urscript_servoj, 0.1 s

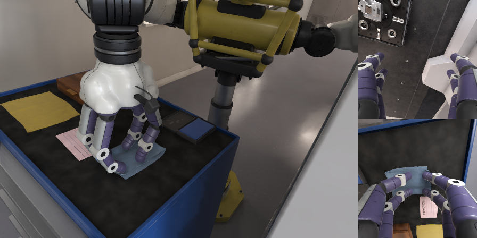R joints 106 3 -104 46 111 -92 63, 884 -58 25, -2 1 -100, 93 -37 -2, 29, tips 29 -28 235, 29 27 234, -29 27 234, -29 -28 235. L joints 2 114 3 87 -66 95 -92, 517 868 134, 0 0 -100, 0 -100 0, 202, tips 29 117 235, 29 -117 234, -29 -117 234, -29 117 234. Torso joints 547. Camera 1250 206 417, -79 -29 -54, -40 91 10
servoj([1.8451, 0.0533, -1.8103, 0.8049, 1.9376, -1.6087, 1.1065]) # right
rq_move(219) # right
set_thumb([0.029, -0.028, 0.235]) # right
set_index([0.029, 0.027, 0.234]) # right
set_middle([-0.029, 0.027, 0.234]) # right
set_ring([-0.029, -0.028, 0.235]) # right
servoj([0.0337, 1.9856, 0.0440, 1.5224, -1.1589, 1.6621, -1.5972]) # left
rq_move(0) # left
set_thumb([0.029, 0.117, 0.235]) # left
set_index([0.029, -0.117, 0.234]) # left
set_middle([-0.029, -0.117, 0.234]) # left
set_ring([-0.029, 0.117, 0.234]) # left
set_torso([0.547])

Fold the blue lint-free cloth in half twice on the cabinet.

servoj([1.8408, 0.0557, -1.8106, 0.8113, 1.9377, -1.6054, 1.1094]) # right
rq_move(207) # right
set_thumb([0.029, -0.032, 0.235]) # right
set_index([0.029, 0.033, 0.235]) # right
set_middle([-0.029, 0.032, 0.235]) # right
set_ring([-0.029, -0.031, 0.235]) # right
servoj([0.0306, 1.9867, 0.0459, 1.5211, -1.1578, 1.6619, -1.5977]) # left
